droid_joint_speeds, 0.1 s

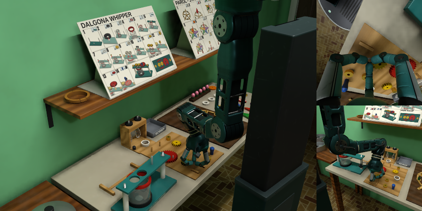R joints 13 -8 92 -17 -114 -30, 271 -68 824, 10 2 -100, 96 25 10, 10, tips 0 -13 136, 12 7 136, -11 6 137. Torso joints 832. Base. Camera -525 797 1698, 68 -57 -45, -64 -77 0

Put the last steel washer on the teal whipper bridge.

[-0.10, -0.10, 0.23, -0.23, 0.07, -0.44, 1.00, 0.000, 0.000, 0.000, 0.000, 0.000, 0.000, 0.000, 0.000, 0.000, 0.000, 0.000, 0.000, 0.00]
